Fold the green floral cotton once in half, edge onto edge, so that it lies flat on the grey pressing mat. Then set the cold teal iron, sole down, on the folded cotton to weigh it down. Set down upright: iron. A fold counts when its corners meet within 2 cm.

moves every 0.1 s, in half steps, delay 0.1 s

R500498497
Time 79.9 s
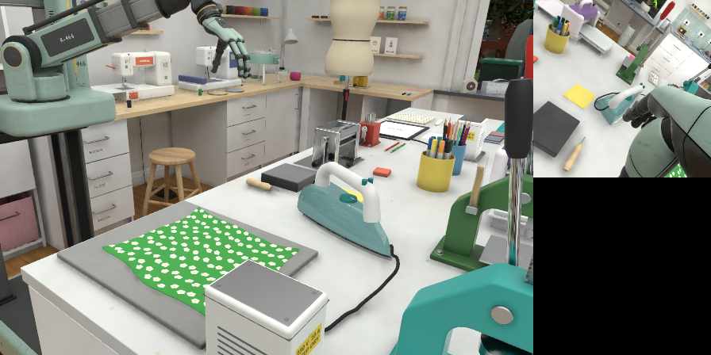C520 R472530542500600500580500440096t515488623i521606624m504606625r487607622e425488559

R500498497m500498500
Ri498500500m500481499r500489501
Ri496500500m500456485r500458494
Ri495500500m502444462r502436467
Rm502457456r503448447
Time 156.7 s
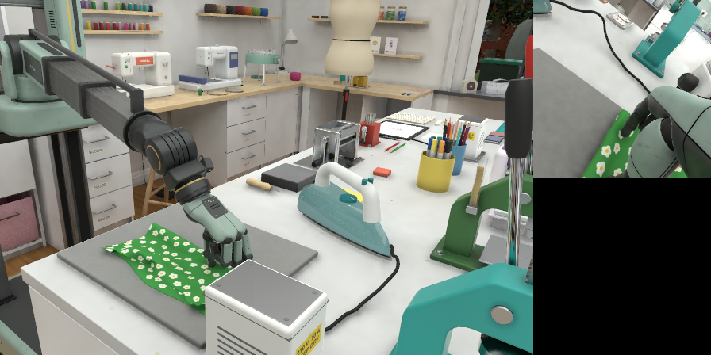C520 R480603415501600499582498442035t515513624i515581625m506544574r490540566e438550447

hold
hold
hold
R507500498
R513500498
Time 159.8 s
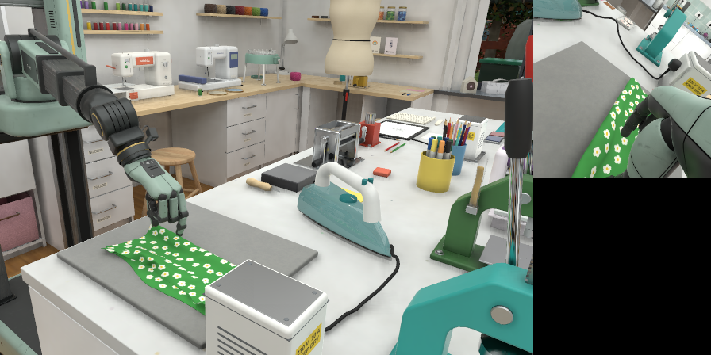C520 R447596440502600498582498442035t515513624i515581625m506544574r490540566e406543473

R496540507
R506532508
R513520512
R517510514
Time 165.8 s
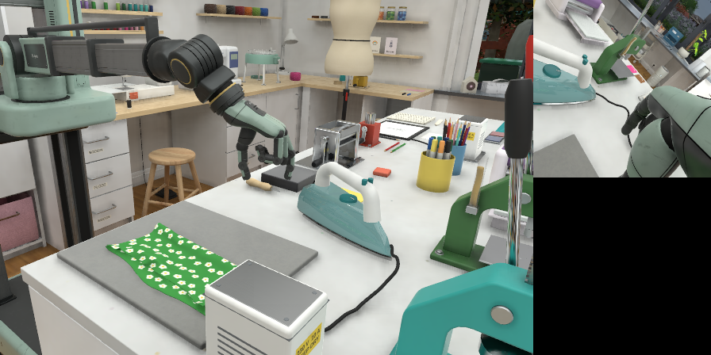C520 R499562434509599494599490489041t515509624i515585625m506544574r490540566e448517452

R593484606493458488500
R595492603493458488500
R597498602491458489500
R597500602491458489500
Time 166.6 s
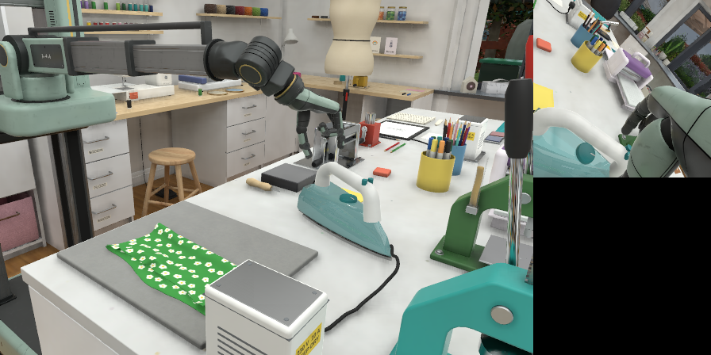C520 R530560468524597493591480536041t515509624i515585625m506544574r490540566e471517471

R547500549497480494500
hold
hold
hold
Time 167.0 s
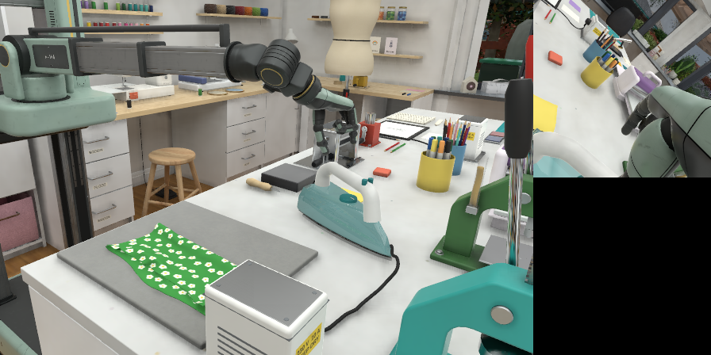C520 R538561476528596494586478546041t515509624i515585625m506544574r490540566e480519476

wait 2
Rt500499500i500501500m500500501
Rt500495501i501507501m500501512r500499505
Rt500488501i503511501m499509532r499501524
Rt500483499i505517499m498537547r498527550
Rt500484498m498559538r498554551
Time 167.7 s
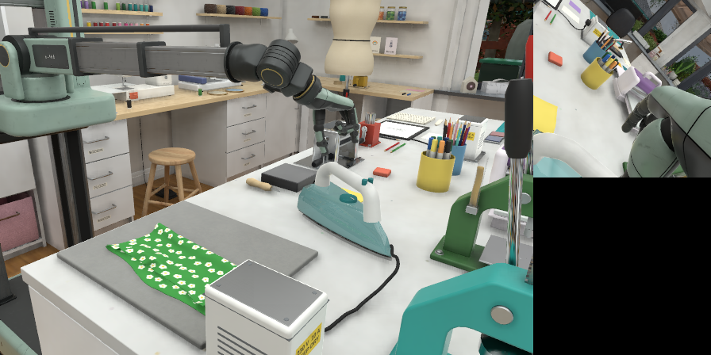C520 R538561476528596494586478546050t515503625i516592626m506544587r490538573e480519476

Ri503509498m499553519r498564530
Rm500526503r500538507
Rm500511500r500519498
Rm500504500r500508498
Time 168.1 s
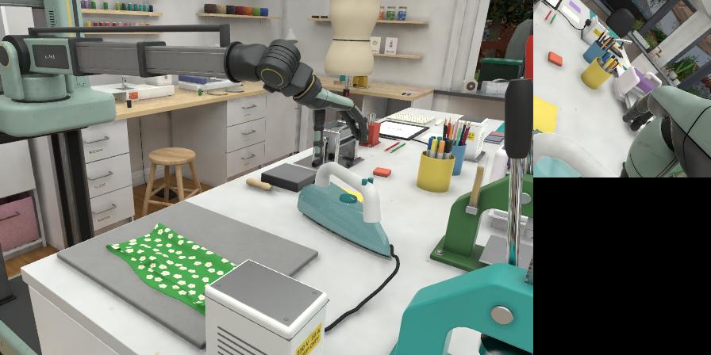C520 R538561476528596494586478546096t515488623i521605624m504602626r487599623e480519476

hold
hold
Rr500501500
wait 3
R506520497t500507502i500494502m500498500r500498500
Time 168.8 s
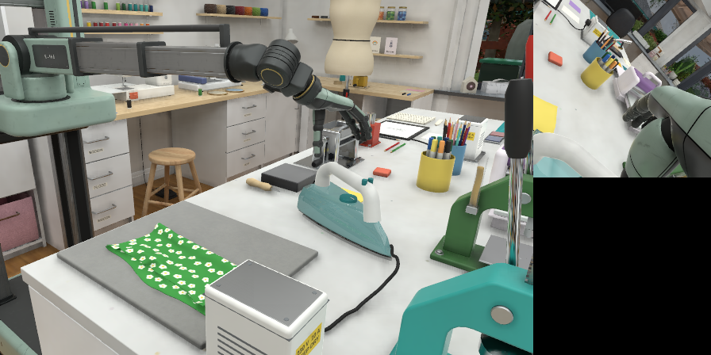C520 R538561476528596494586478546096t515488623i521605624m504606626r488607621e480519476

R513540495t500510501i500491501m500495499r500494500
R518560495t500513501i500488501m500492500r500491500
R520566497t500512500i500489500m500490500r500490500
R517562497t500511500i500490500m500489500r500490500
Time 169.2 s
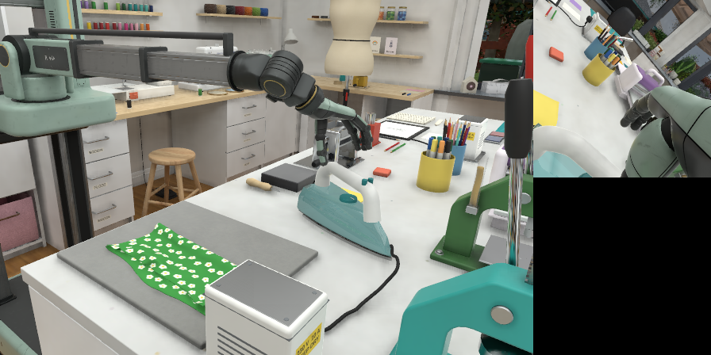C520 R540567475528596494586478546083t515499624i521594626m504600625r488600621e482523476

R515552495t500505500i500491500m500489500r500489500
R514546497t500506500i500496500m500489500r500489500
R513542498i500497500m500495500r500495500
R511538497m500495500r500496500
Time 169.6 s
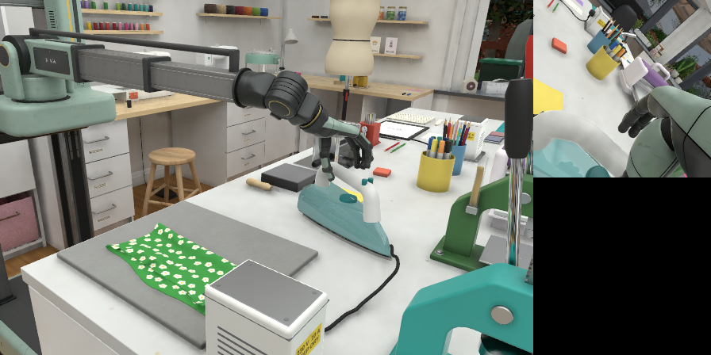C520 R542576475528596494586478546063t515508624i521585626m504586625r488586621e485531475

R508534497t500504500i500497500m500500499
R506522497t500501500i500499500m500499500
Rt500503500i500499500m500499500
Rt500499500
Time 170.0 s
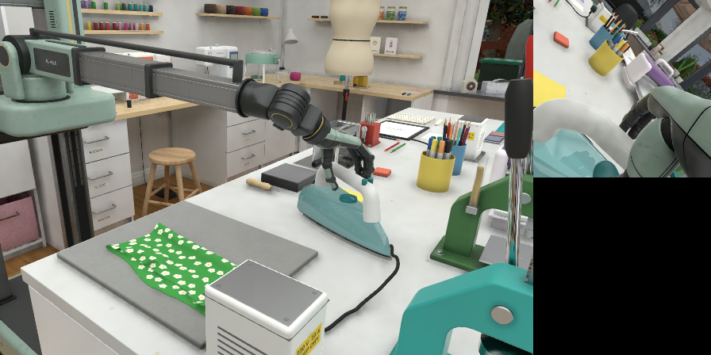C520 R544581475528596494586478546058t515511624i521583626m504585625r488584621e486537474

R500500500
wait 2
Rt500504500i500497500m500497500r500497500
Rt500505500i500495500m500495500r500495500
Rr500495500
Rt500504500i500495500m500495500r500495500
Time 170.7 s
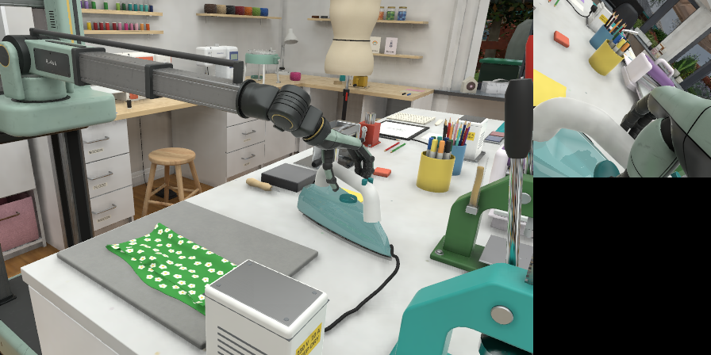C520 R544582475528596494586478546053t515513624i521580626m504581625r488582621e487537474

Rt500504500i500495500m500495500r500495500
Rt500504500i500494500m500495500r500495500
Rt500504500i500494500m500495500r500495500
Rt500504500i500494500m500495500r500495500
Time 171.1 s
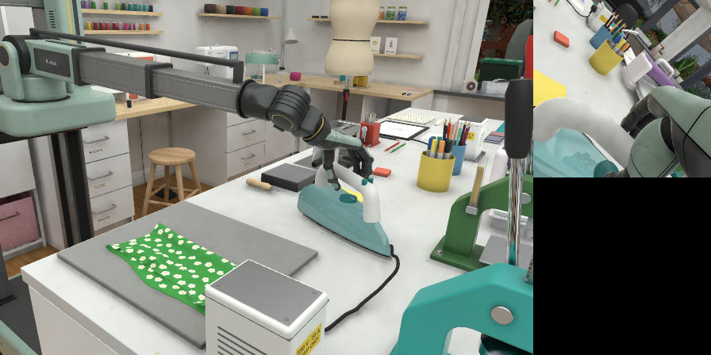C520 R544582475528596494586478546042t515518624i521574626m504575625r488576622e487537474

Rt500504500i500494500m500495500r500495500
Rt500504500i500494500m500495500r500495500
Rt500504500i500494500m500495500r500495500
Rt500504500i500494500m500495500r500495500
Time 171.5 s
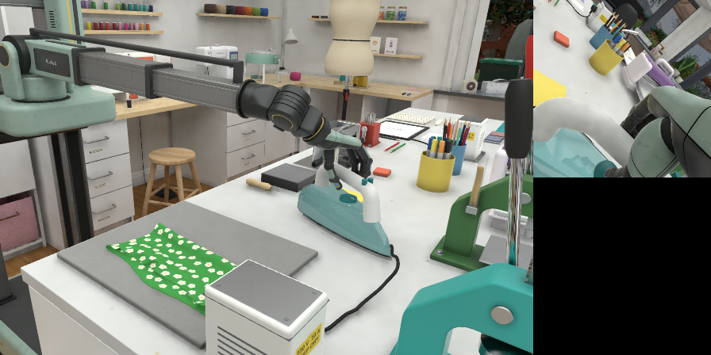C520 R544582475528596494586478546031t515522624i521567626m504569625r488570621e487537474

Rt500505500i500494500m500495500r500495500
Rt500505500i500494500m500495500r500495500
Rt500505500i500494500m500495500r500495500
Rt500505500i500493500m500495500r500495500
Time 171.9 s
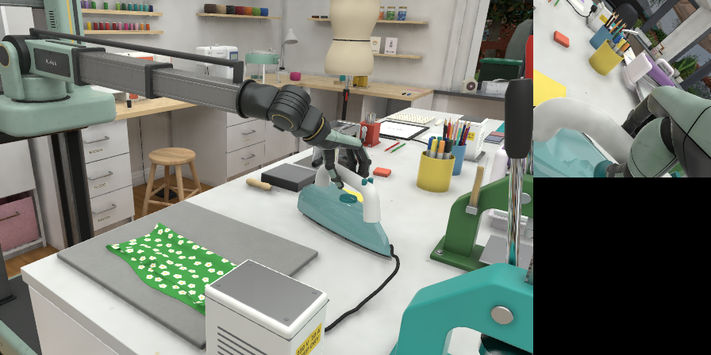C520 R544582475528596494586478546019t515527624i521560626m504563625r488563622e487537474

Rt499500500i500493500m500495500r499500500
Ri500498499m500495500r500501500
Rt500500499m500495500
Rm500495500
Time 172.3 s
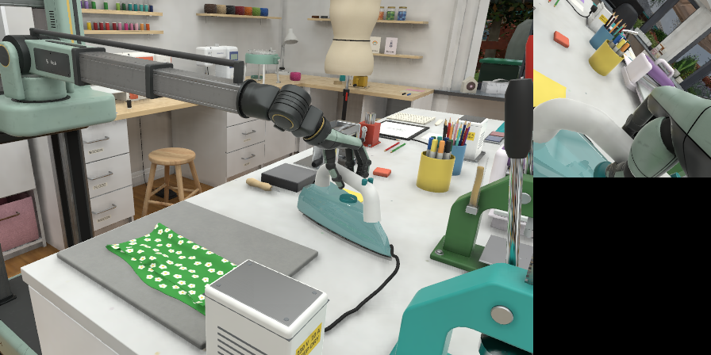C520 R544582475528596494586478546016t515527625i521558628m504557625r487562622e487537475

Rt501512497i500490497m500498498r500498499
Rt502527491i499481494m500494496r500496499
Rt504540482i498474489m501490493r500494498
Rt505541480i496472486m501488493
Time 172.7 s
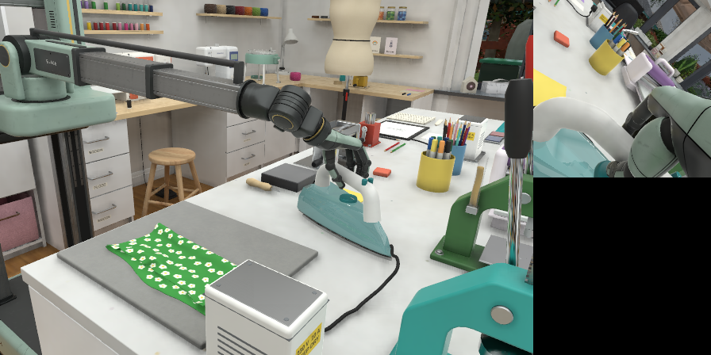C520 R544582475528596494586478546010t516530624i522555626m504555625r488561621e487537475

Rm501490494r501495498
Rm500491495r501495498
hold
Ri497475487
hold
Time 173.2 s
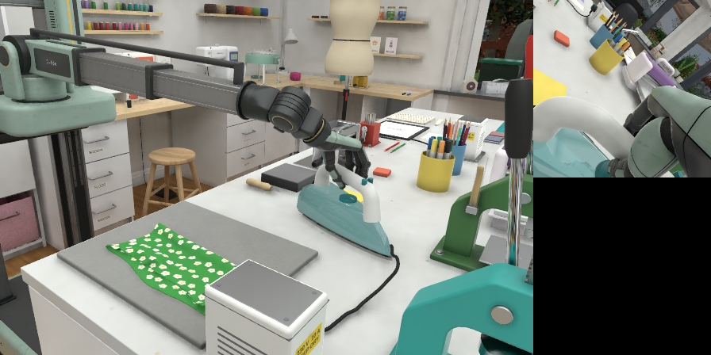C520 R544582475528596494586478546006t516532623i521553625m505553624r488560621e487538475

hold
R496472502
R493454502
R492432503
R489422503
R487416505
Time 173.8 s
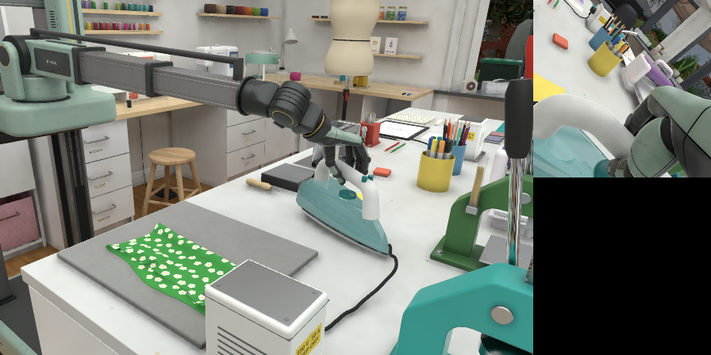C520 R544579475528596494586478546006t516532623i521553625m505553624r488560621e486534475

R487424505
R492440503
hold
hold
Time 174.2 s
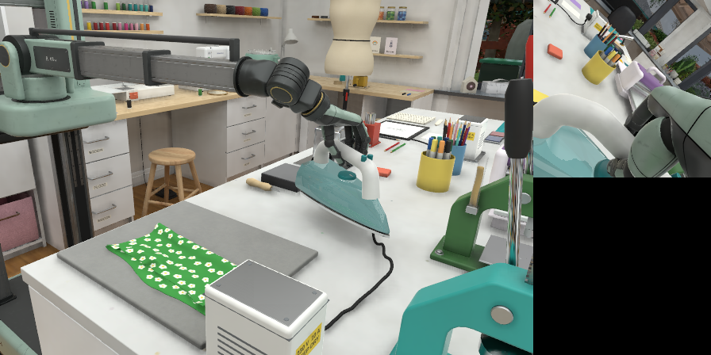C520 R542568475528596494586478546006t516532623i521553625m505553624r488560621e485525475

hold
hold
hold
hold
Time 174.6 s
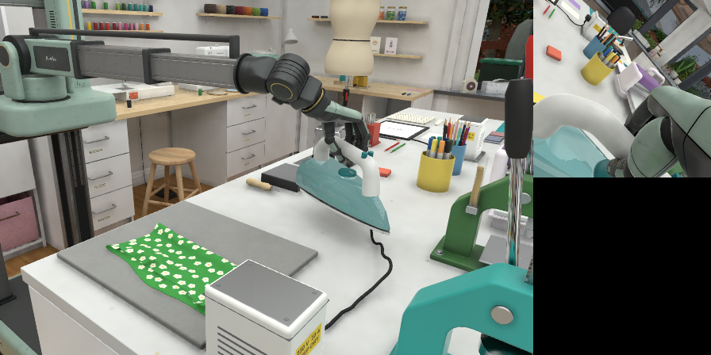C520 R543567475528596494586478546006t516532623i521553625m505553624r488560621e485524475

Rt504539480i497476488r500494498
R493486502
hold
hold
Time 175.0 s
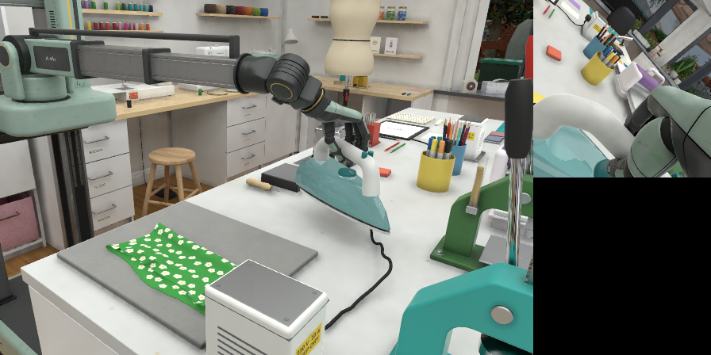C520 R543567475528596494586478546006t516532623i522553625m505553624r488560621e485524475

hold
Rr501493497
hold
hold
R468484484497498500500
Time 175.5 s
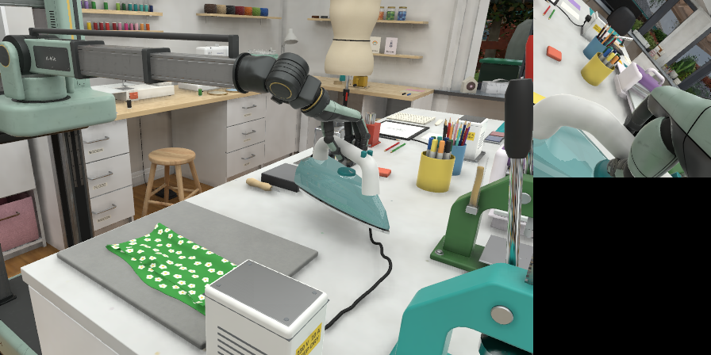C520 R542567475528596494586478546006t516532623i522553625m505553624r488560621e484524475

R440480468
R404474448499496499500
R383472437
R373472433499496499500
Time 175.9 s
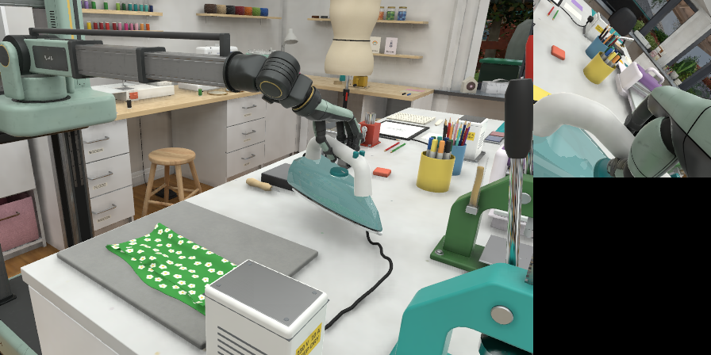C520 R535565471528596494585478547006t516532623i522553625m505553624r488559621e478523472

R370472431
R370474428499496501500
R372476426t503539481i497476489
R373480422499496501500
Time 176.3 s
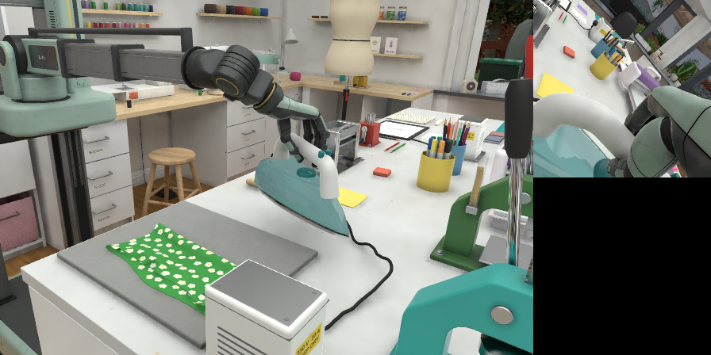C520 R515563460529596495584477549006t516532623i522553625m505553624r488559621e459520462

R373482422
R376484419500496500500i498473486
R377488418500496500500
R378490416
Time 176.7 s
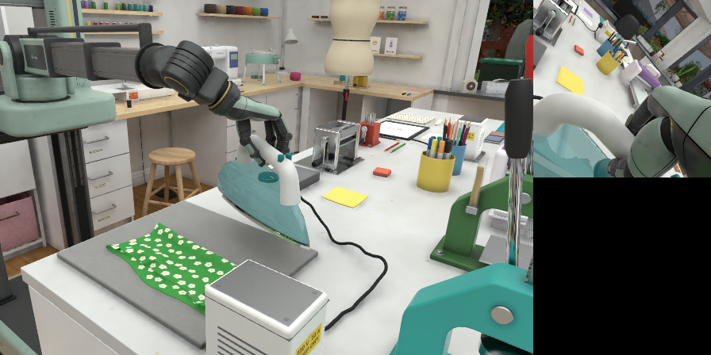C520 R495561447529596495583477550007t516532623i521554626m505553624r488559621e442519451

R380494415497496500500i498476488r501493497
R380494415499496501500
R381496413499496501500
R388502417
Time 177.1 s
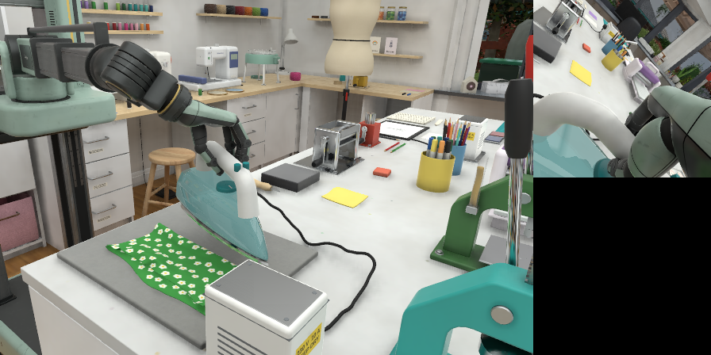C520 R476561433529596496582477552006t516532623i521553625m505553624r488559621e425519438

R399510427500496500500
R425528446
R451542468
R475548485i497477489
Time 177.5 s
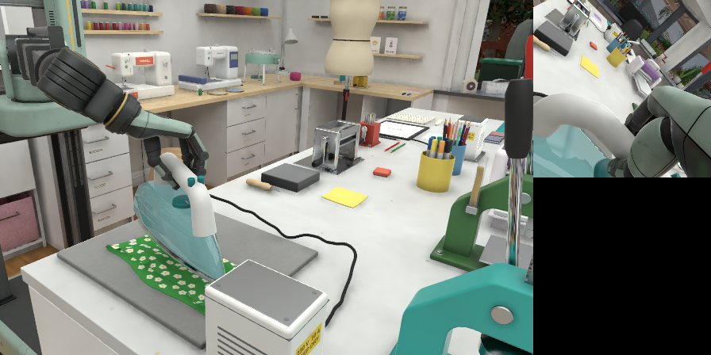C520 R459564421529596497581477554006t516532623i521553625m505552624r488559621e411522426

R490540496497500500500
R497532500
R499524501
R499520501
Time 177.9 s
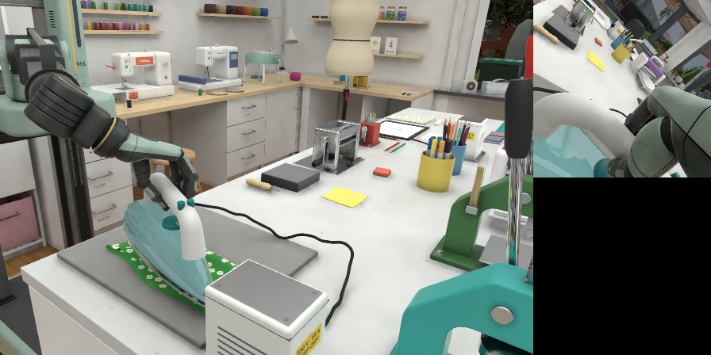C520 R456573419529596497581477554006t516532623i522553626m505553624r488560621e409530424

R499516501
R497508503
Rt503538481r500492496
hold
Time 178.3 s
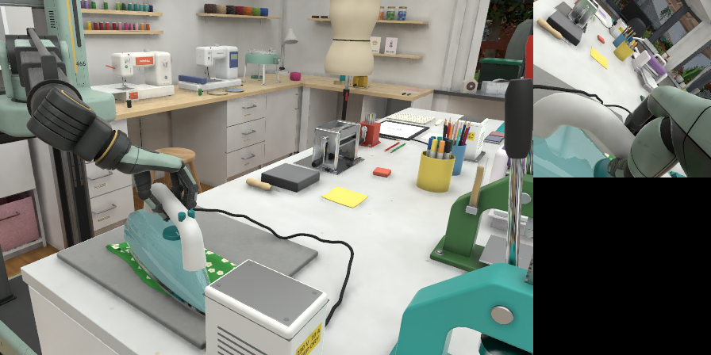C520 R456577419529596496581477554006t516532623i522553626m505553624r488560621e409533424

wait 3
R499490501
hold
R499492501
hold
hold
R499490501
hold
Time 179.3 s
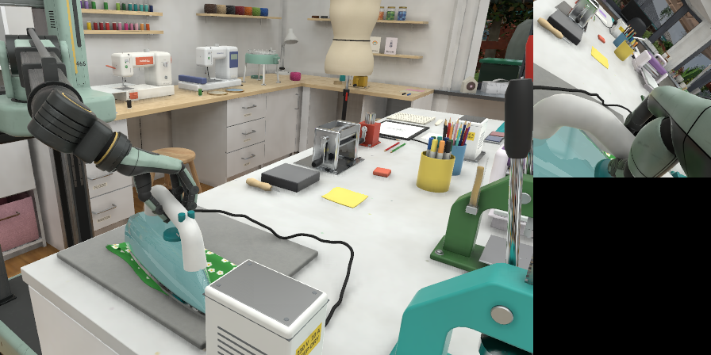C520 R456578419529596496581477554006t515532623i522553626m505552624r487560621e409534424

hold
R499496501
R499500501
R499502501
Rm499493496r501491496
hold
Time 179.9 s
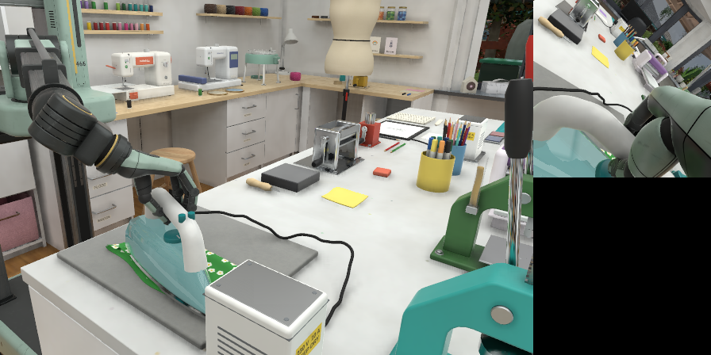C520 R457579419529596496581477554006t515532623i522553626m505552624r487560621e409535424

hold
R500502500t502520493i498488495m501496498r501496498
R500504500t501500500i500499500m501500500r500500501
R500504500t500499500i500501500m501501500r500501500
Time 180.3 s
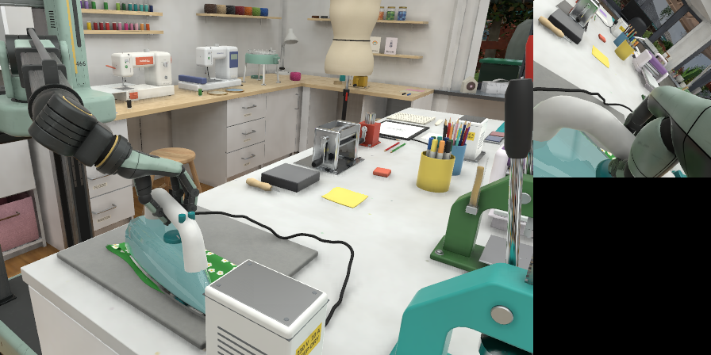C520 R456579419529596496581478554006t515532623i522553626m503552624r488559620e409535424

hold
R500502500501500501500t500500499m500501500r500501499
Rt500499500i500501500m500502500r500502500
Rt500495500i500505499m500506500r500505500
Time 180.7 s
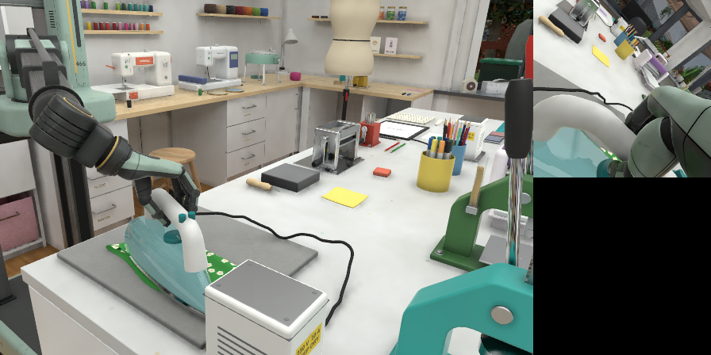C520 R457580419529596496581478554009t515530623i522555626m504553624r488561620e409536424

Rt500492501i500514499m500512501r500509501
Rt500489501i499517499m500515501r500512501
Rt500488501i499515500m500515501r500513501
Rt500488501i499512501m500514501r500512500
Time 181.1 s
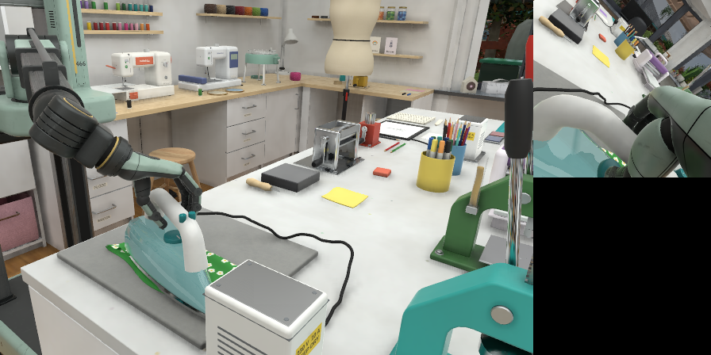C520 R456580419529596497581478554032t515521624i522569625m504567625r488571621e409536424

Rt500488500i500510500m500513500r500512500
Rt500489500i500511500m500512500r500512500
Rr500507500
Rt500497500
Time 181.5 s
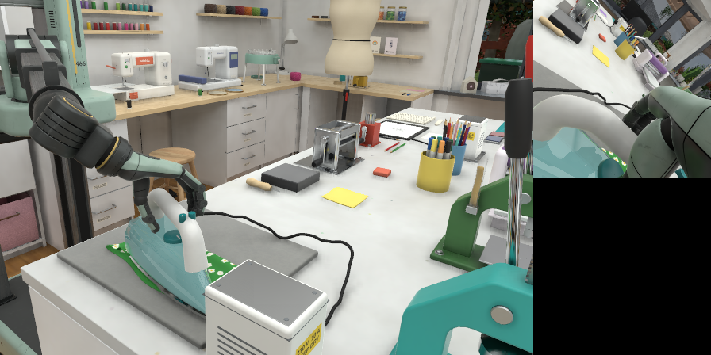C520 R456580419529596497581478554061t515507624i521583625m504583625r488587622e409536424

Rt500501500r500499500
Rr500498500
Rt500502500
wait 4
R501500499
hold
hold
R493474502
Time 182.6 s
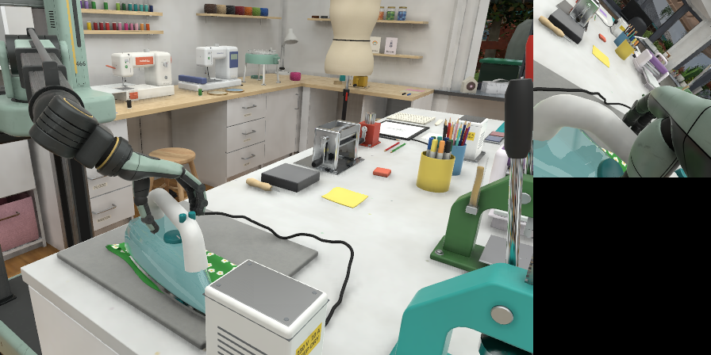C520 R457580419529596497581478554063t515508624i521585625m504585625r488586622e409536424

R484448502
R476420502
R472408507
R474400516
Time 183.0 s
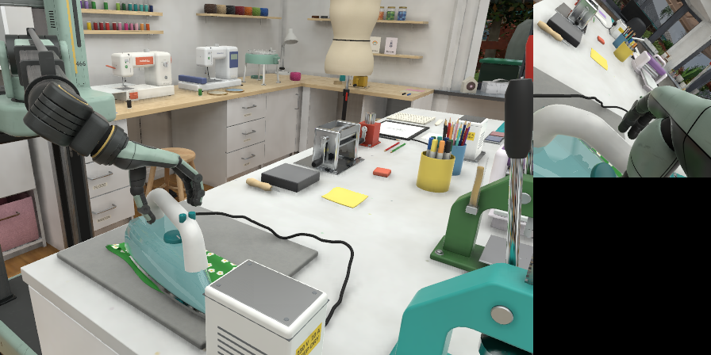C520 R455574419529596497581478554063t515508624i521585625m504585625r488586622e408530424

R477398530
R485398549
R491400565
R494402574
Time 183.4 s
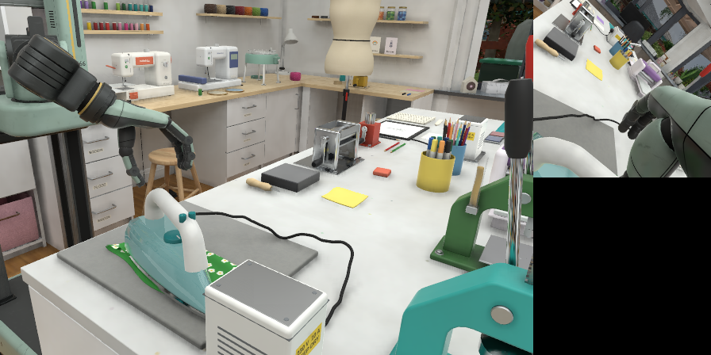C520 R451558423529596496581478554063t515508624i521585625m504585625r488586622e404516428

R495408575
R496426562
R499446545
R499468524
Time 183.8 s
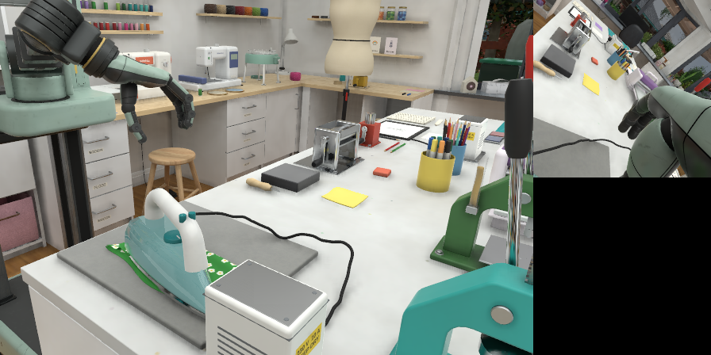C520 R450543435529596496581478554063t515508624i521585625m504585625r488586622e403503440

hold
hold
hold
hold
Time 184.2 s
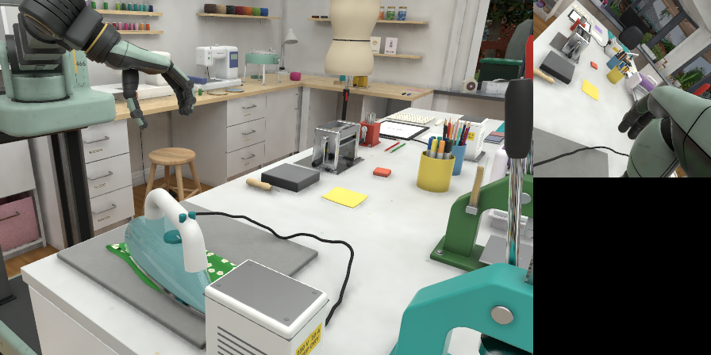C520 R450539438529596497581478554063t515508624i521585625m504585625r488586622e402500442

hold
hold
hold
hold
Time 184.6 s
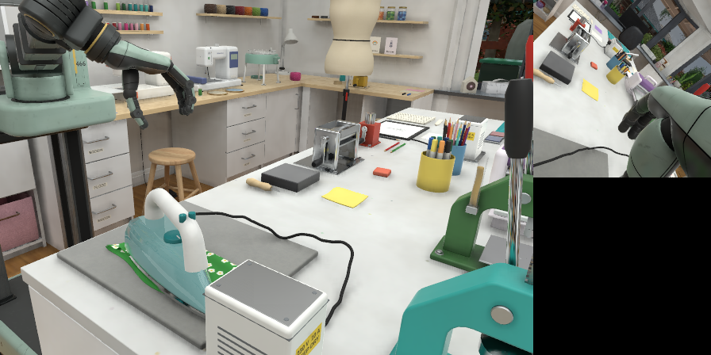C520 R450539438529596497581478554063t515508624i521585625m504585625r488586622e402500442

hold
hold
hold
hold
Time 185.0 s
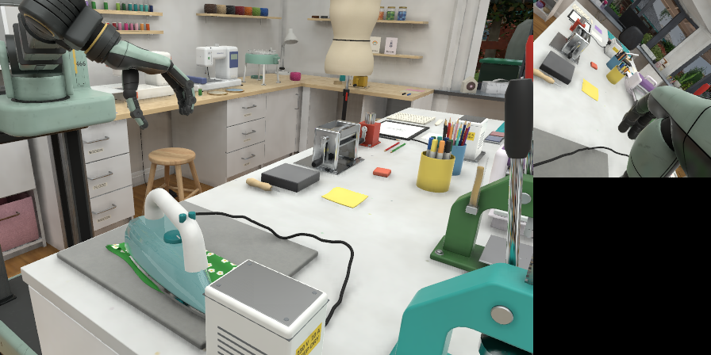C520 R450539438529596497581478554063t515508624i521585625m504585625r488586622e402500442

done
